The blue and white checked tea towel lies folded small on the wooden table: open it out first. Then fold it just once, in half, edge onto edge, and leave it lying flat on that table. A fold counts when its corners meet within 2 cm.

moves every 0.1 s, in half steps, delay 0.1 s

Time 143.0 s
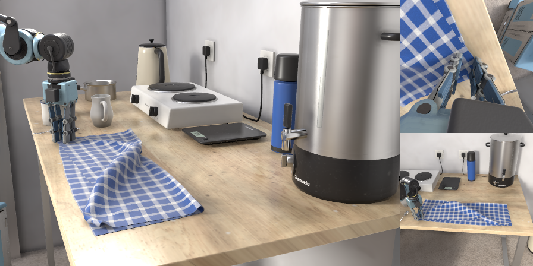C516 R401591582500600500407500536020

R506498498500500500493
R506500498500500500493
R503500497
R503498500
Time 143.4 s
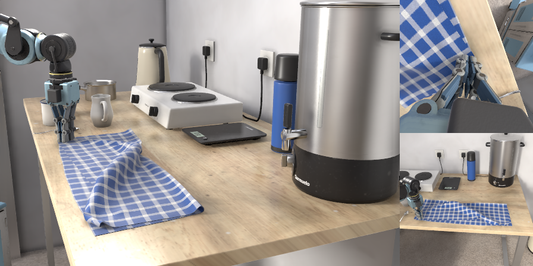C516 R403592581500600500407500536002

R500498503500500500495
hold
hold
hold
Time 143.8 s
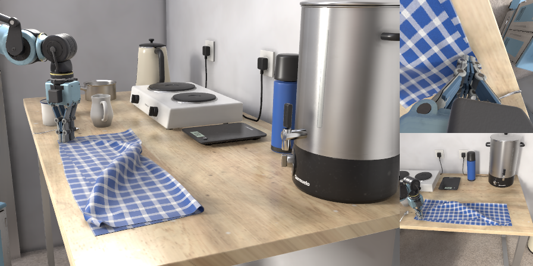C516 R403592581500600500407499536000

R496490501500490497540
R494482499500478497540
R490482498500464497540
R490488498497452497531
R488494497499446496500
